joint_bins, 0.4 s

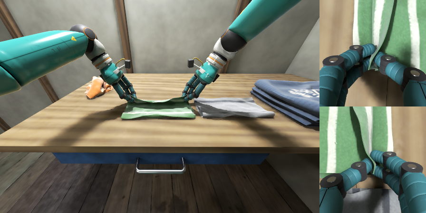R joints 107 30 -147 58 16 43 164, 596 -115 862, 8 47 -88, 100 0 9, 0, tips 0 -6 146, 12 5 148, -12 3 147. L joints 58 22 -15 58 -123 90 -160, 596 119 859, 8 -46 -89, -100 -1 -9, 0, tips 0 8 147, 12 -4 148, -12 -4 148. Torso joints 487. Base. Head 0 32. Camera 198 0 1065, 85 0 -53, 0 -100 0

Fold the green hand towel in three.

123 122 125 111 126 142 135 0 128 128 128 128 128 128 128 128 128 137 126 126 109 129 128 122 1 128 128 128 128 128 128 128 128 128 128 128 128 128 128 128
